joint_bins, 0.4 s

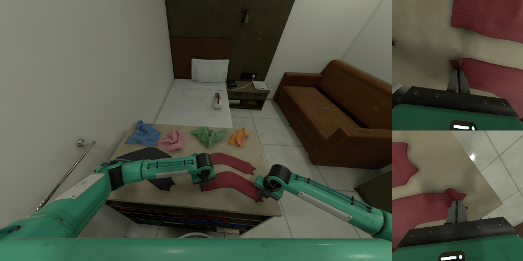R joints 13 62 -46 123 49 -81 87, 373 -329 814, 0 0 -100, -60 -80 0, 3. L joints 49 15 -85 100 50 -91 99, 430 -34 814, 0 0 -100, 28 -96 0, 5. Torso joints 724. Base. Head 0 45. Camera 134 -1 1518, 71 0 -71, 0 -100 0

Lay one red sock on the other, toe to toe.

130 129 130 130 131 125 128 1 130 127 130 129 130 125 128 0 128 128 128 128 128 128
